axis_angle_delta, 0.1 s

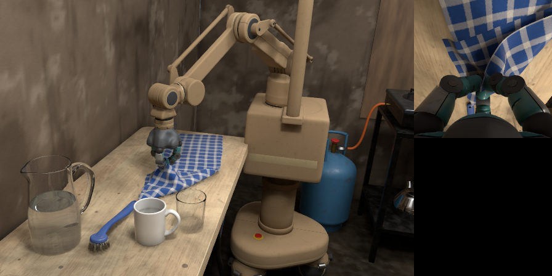R 363 626 77, -1 0 -100, -88 48 0, 3, tips 0 -12 115, 10 6 114, -10 6 114. Camera -14 1713 592, 20 -91 -35, -97 -23 4

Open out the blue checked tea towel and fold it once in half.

position: -2.3 1.6 2.7; rotation: 0.08 -0.42 -0.90 1.6; gripper: 0.0; thumb: 0.0 0.9 -0.7; index: -1.1 -0.7 -1.2; middle: 1.2 -0.7 -1.2
